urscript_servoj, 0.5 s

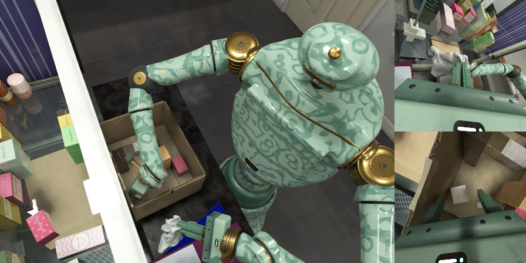R joints 78 34 -109 93 84 -93 -16, 470 -244 125, 13 -33 -94, -91 -41 1, 79. L joints 73 46 -73 117 77 -38 58, 497 20 412, 41 -81 -42, -58 -59 57, 3. Torso joints 364. Base. Camera 633 102 1171, -40 -31 -86, -74 66 11
servoj([1.3558, 0.5972, -1.8999, 1.6229, 1.4677, -1.6196, -0.2763]) # right
rq_move(73) # right
servoj([1.2756, 0.7956, -1.2767, 2.0444, 1.3474, -0.6573, 1.0115]) # left
rq_move(249) # left
set_torso([0.364])
set_base([0.000, 0.000, 0.0000])

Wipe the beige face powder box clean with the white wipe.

servoj([1.1924, 0.5013, -1.9016, 1.3867, 1.3050, -1.4398, -0.3728]) # right
servoj([1.2750, 0.7959, -1.2766, 2.0443, 1.3478, -0.6557, 1.0098]) # left
rq_move(243) # left
